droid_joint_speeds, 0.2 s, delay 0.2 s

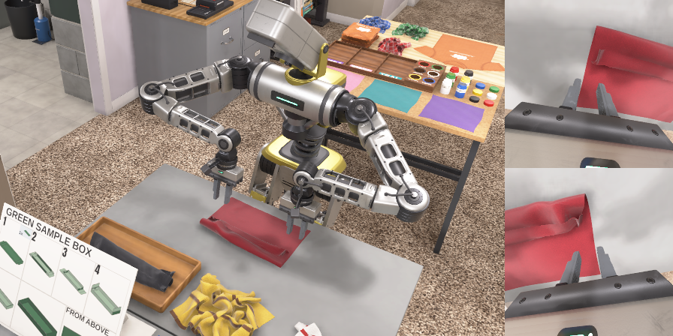R joints 81 35 -104 131 -116 82 -85, 308 -94 880, 13 0 -99, 8 -100 1, 31. L joints 53 55 -75 136 61 -93 81, 297 179 880, 7 0 -100, 8 -100 0, 30. Torso joints 432. Base. Camera 1328 688 1952, -67 -44 -59, -58 81 5

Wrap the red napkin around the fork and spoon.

[-0.20, -0.02, -0.13, 0.23, -0.14, 0.02, 0.25, 0.70, -0.23, 0.05, -0.11, 0.14, 0.09, 0.02, 0.13, 0.70, 0.000, 0.000, 0.000, 0.00]
